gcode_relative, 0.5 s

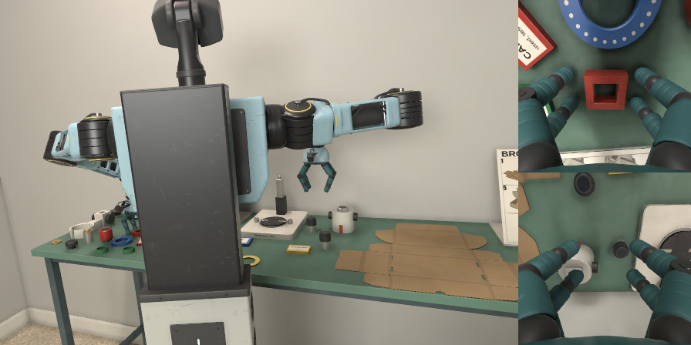R 376 -317 960, 0 0 -100, 34 94 0, 50, tips 19 -33 131, 19 33 131, -19 33 131, -19 -32 131. L 518 347 796, 0 0 -100, 45 89 0, 60, tips 19 38 131, 19 -38 131, -19 -38 131, -19 38 131. Base. Camera -794 -157 1262, 98 2 -20, 1 -100 -7

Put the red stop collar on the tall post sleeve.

T1 G91 G1 X0.0 Y0.0 Z0.0 A0.0 B0.0 C0.0 S49.5
T2 G91 G1 X0.0 Y0.0 Z0.0 A0.0 B0.0 C0.0 S42.5
T2 M100 (thumb) 0.0 -9.7 0.0
T2 M100 (index) 0.0 9.3 0.0
T2 M100 (middle) 0.0 9.2 0.0
T2 M100 (ring) 0.0 -9.3 0.0
